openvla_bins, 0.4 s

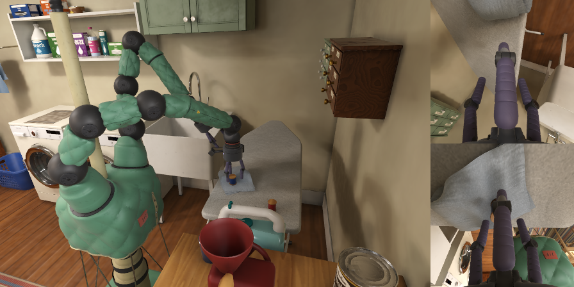R 80 144 1140, 5 91 41, 30 38 -87, 60. L 18 -14 1267, 59 69 42, -79 61 12, 70. Camera 1544, -5 -91 -42

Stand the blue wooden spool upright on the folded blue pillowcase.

101 102 101 128 128 128 171 128 128 128 128 128 128 176
